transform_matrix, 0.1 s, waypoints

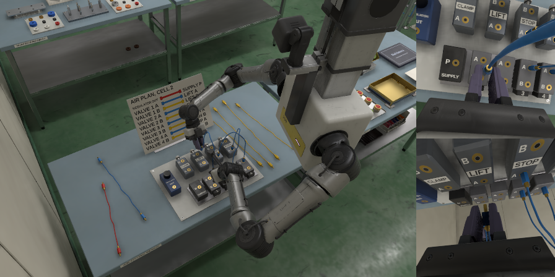R 378 -256 137, -19 58 -79, -95 -32 0, 14. L 347 -87 138, 19 -58 -79, -95 -32 0, 14. Base. Camera 659 771 1422, -19 -63 -76, -97 25 4
right matrix: 0.248 -0.949 -0.195 0.378 -0.751 -0.316 0.580 -0.256 -0.612 0.002 -0.791 0.137; gripper: 0.014
left matrix: 0.252 -0.949 0.190 0.347 -0.752 -0.315 -0.579 -0.087 0.609 0.003 -0.793 0.138; gripper: 0.014
base: 0.000 0.000 0.000

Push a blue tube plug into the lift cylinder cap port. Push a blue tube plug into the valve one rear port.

right matrix: 0.243 -0.949 -0.202 0.368 -0.729 -0.316 0.607 -0.231 -0.640 -0.001 -0.768 0.095; gripper: 0.012
left matrix: 0.241 -0.949 0.201 0.355 -0.731 -0.314 -0.606 -0.113 0.639 -0.001 -0.769 0.097; gripper: 0.012
